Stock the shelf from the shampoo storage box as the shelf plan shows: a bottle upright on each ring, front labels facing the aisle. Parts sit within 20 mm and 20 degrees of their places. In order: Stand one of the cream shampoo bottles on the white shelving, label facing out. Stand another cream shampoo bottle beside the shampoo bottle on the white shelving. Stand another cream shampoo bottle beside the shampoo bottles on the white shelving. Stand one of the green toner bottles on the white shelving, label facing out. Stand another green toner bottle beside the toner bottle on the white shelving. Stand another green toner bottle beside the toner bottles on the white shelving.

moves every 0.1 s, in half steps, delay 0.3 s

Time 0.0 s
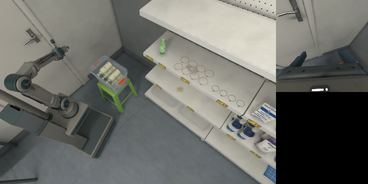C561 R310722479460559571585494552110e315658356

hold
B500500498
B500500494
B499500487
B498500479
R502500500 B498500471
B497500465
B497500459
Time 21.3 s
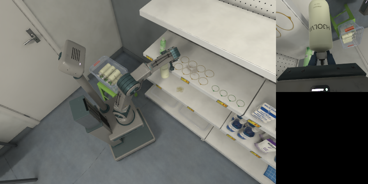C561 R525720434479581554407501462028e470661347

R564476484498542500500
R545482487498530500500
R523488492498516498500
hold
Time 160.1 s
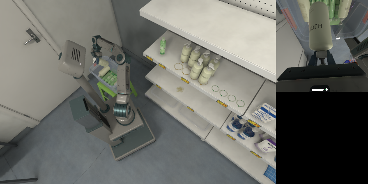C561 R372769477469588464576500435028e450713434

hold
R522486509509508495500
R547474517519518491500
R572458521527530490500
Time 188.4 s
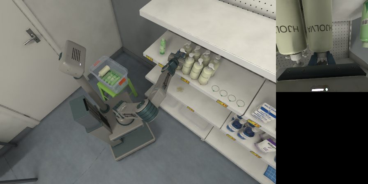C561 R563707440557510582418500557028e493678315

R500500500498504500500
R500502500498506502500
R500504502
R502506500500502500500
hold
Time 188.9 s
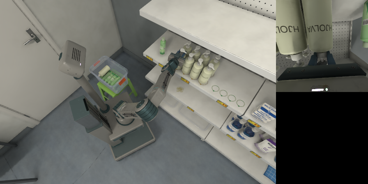C561 R563708440558511581419501558028e492677316

R498502500500500500515
R500502500500500502513
hold
hold
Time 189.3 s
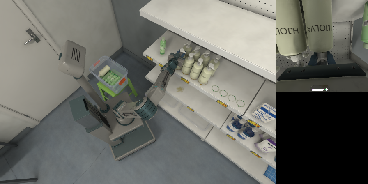C561 R563708440559511580419500559029e491676318

R497500496
R484498478
R467494455e465498455
R451490433e445498436
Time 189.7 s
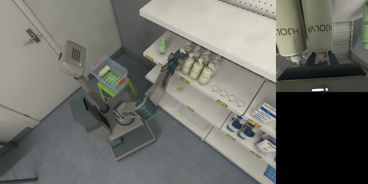C561 R563709440559511580419500559041e491676318

R442490426498502500494e430498430
R431500432494504503500e405482450
R422510452487504508500e386468481
R418518491474490514500
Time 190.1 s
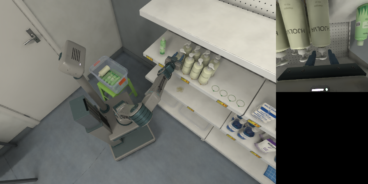C561 R554707428559512580420500560035e481676306

R417516525465476522500
R422512543461466522500
R420510547461462520500
R420512545460460516500
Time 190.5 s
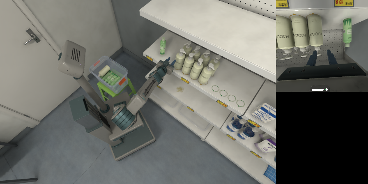C561 R540709423556525579418501557035e464671305

R417514541459458510500
R411518542462456504500
R406524543468454501500e513488543
R399532542473450496500e516490540
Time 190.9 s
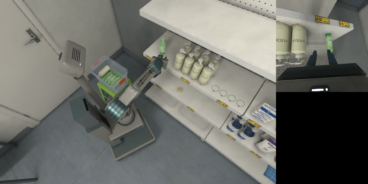C561 R524711432530553579406503534035e456665314

R397538542478448491500
R395544541488446488500
R393550539494444485500
R392554537500444486500
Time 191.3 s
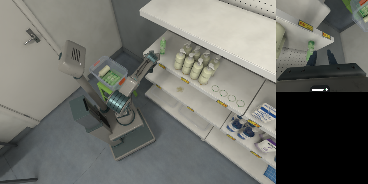C561 R504717441505570571400508499035e458662323

R394556535504444487500e541504530
R393558531504444487500
R393558529504444487500
R395560527502446486500
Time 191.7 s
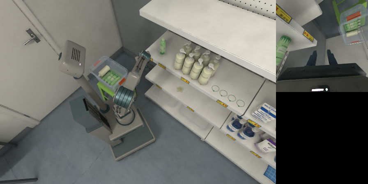C561 R482727450486573566409517461035e465662329

R397560524500446486500
R400558520498448484500
R405554517498450484500e500500581
R409552516497452482500e497502582
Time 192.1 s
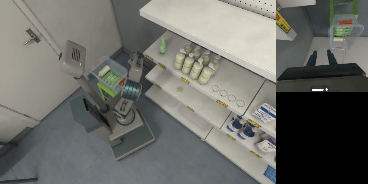C561 R461740456468575558433526430035e474663339

R409552516499452482500e513512583
R407556515499452480500e518520588
R405558513498452476500e499518595
R401558513500450472500e471516598
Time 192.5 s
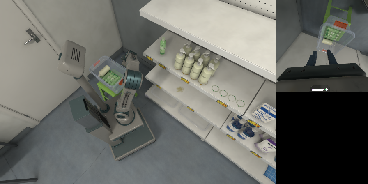C561 R441751460459580544465531411035e475664355

R401556511500450472500
R400554510499452468500
R402552507499456466500
R406548505500456464500
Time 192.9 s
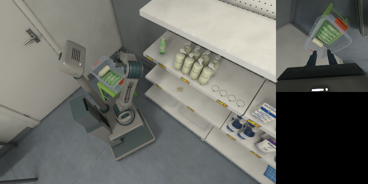C561 R422764464461588529503532405035e476667374

R410544504500458462500
R413538503501462457500
R417534503503464457500
R425528500505466457500e397526542
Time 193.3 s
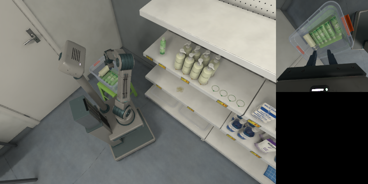C561 R403774465477596517540526412035e462671392

R433524500508468458500e402526534
R443518499507474465500e417524523
R459512498506480473500e438522518
R476506500505488483500
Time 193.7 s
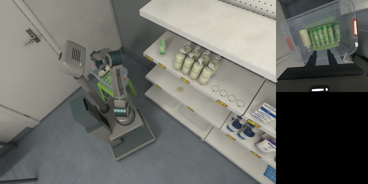C561 R387781466503599516567510426035e443677405

R488502500503494491500
hold
hold
hold
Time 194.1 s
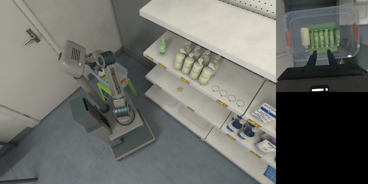C561 R379784466518596521576500435035e430681409

R502522500491500509500
R503546504483500519500
R503572508474500528500
R501586508469500535500
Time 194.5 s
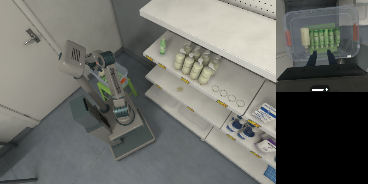C561 R379784466518596521576500436035e429682409

R503600508466500540500
R504604510465500538500
R501604506474498528500
R498604502485498519500
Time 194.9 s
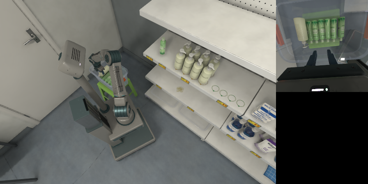C561 R379799468497600502576503435035e437690419

R496602499493500509500
R498602498
R498600498
R497596496
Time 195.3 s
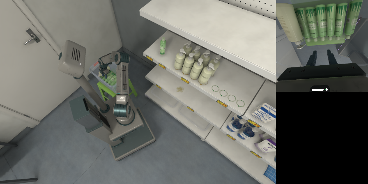C561 R380821469480597486576506435035e448710433

R500580498
R500560498
R500532498
hold
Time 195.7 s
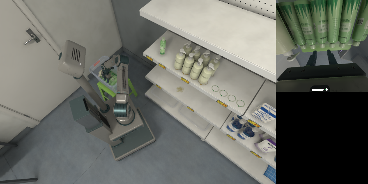C561 R379841468479597485576506435035e445724439

R500500500
hold
R500502500
R495516497
R493532495
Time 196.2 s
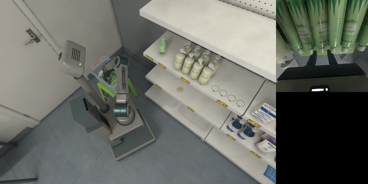C561 R379847468479597486576507435035e444730440

R491538493502498500500
R493532495
R493530495
R495528497
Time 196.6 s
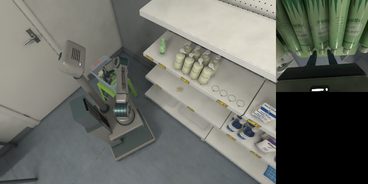C561 R378852467480597486576506435035e442732441

R495518497
R498506498500500500465
R500498500
hold
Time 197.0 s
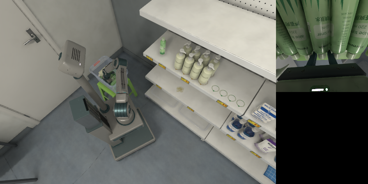C561 R377858466480597486576507436035e440736442

hold
R500494500
R502476502
R502456502
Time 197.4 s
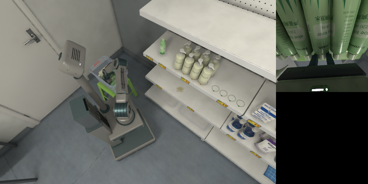C561 R377858466480597486576507436024e439737442

R503442504
R502436502500500500500
R505424503498500500500
R507410505496500501500
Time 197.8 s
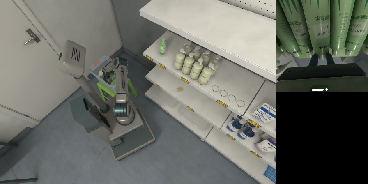C561 R377852467479597486576507436024e441734441

R505400505494500501500
R505394505494500503500
R505390505492498503500
R507388503490498504500
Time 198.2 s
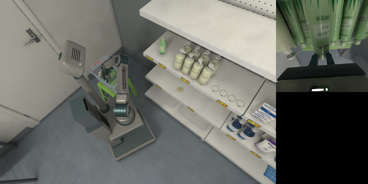C561 R378836467478596484576506435024e445724439

R507384503486500504500
R505380503485500506500
R505384503485498506500
R504394501485498506500
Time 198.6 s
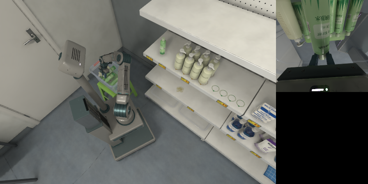C561 R379814468476594478576505435024e451714434

R502414502487500506500
R502436502488500504500
R500466500
R500488500
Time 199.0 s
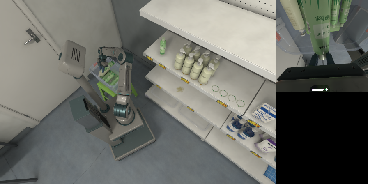C561 R380791468471590468576501435024e456708431

R500498500
hold
R504496499
R523484494494504503500
R546468487487508506500
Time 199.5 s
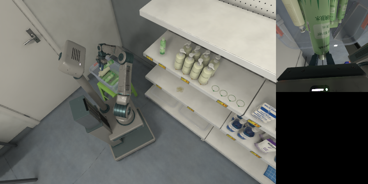C561 R380785469470588464576500435024e456707430

R574450478479514511500
R589438474474518514500
R601430472472522515500
R607430471474526514500
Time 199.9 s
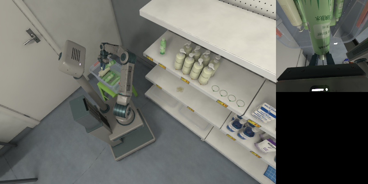C561 R386781467465585460574498433024e461706429

R609430471476528516500
R609430475480532515500
R610432477484536513500
R610434477487540510500
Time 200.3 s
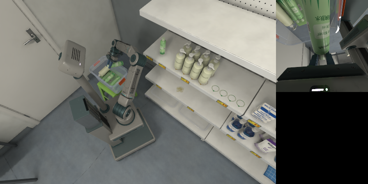C561 R406767461449572453562493422024e480701419

R612438476489544508500
R612442478493546507500
R612444480496550503500
R615446482500552498500
